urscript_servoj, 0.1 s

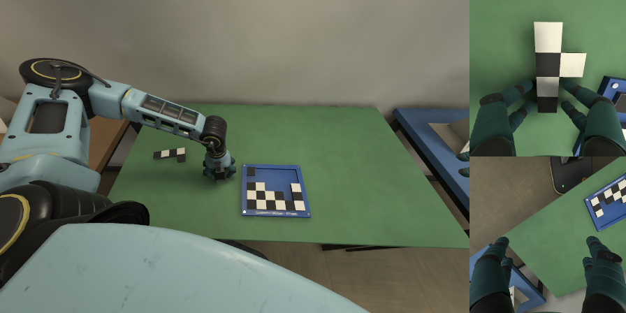R joints 7 130 7 110 -47 89 122, 373 -363 323, 0 1 -100, 22 97 0, 112, tips 19 -66 131, 19 66 131, -19 66 131, -19 -66 131. L joints 99 52 -121 125 -100 67 11, 363 177 19, 0 0 -100, 45 -89 0, 44, tips 19 30 131, 19 -30 131, -19 -30 131, -19 30 131. Torso joints 722. Base. Head 21 56. Camera 119 24 549, 52 20 -83, 35 -94 0
servoj([0.1217, 2.2733, 0.1137, 1.9132, -0.8267, 1.5493, 2.1264]) # right
rq_move(0) # right
set_thumb([0.019, -0.066, 0.131]) # right
set_index([0.019, 0.066, 0.131]) # right
set_middle([-0.019, 0.066, 0.131]) # right
set_ring([-0.019, -0.066, 0.131]) # right
servoj([1.7200, 0.9047, -2.1183, 2.1867, -1.7490, 1.1693, 0.1928]) # left
rq_move(154) # left
set_thumb([0.019, 0.030, 0.131]) # left
set_index([0.019, -0.030, 0.131]) # left
set_middle([-0.019, -0.030, 0.131]) # left
set_ring([-0.019, 0.030, 0.131]) # left
set_torso([0.722])
set_base([0.000, 0.000, 0.0000])
set_head([0.3616, 0.9823])

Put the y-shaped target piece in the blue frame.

rq_move(205) # left
set_thumb([0.019, 0.018, 0.131]) # left
set_index([0.019, -0.019, 0.131]) # left
set_middle([-0.019, -0.018, 0.131]) # left
set_ring([-0.019, 0.019, 0.131]) # left
set_base([0.000, 0.000, -0.0003])
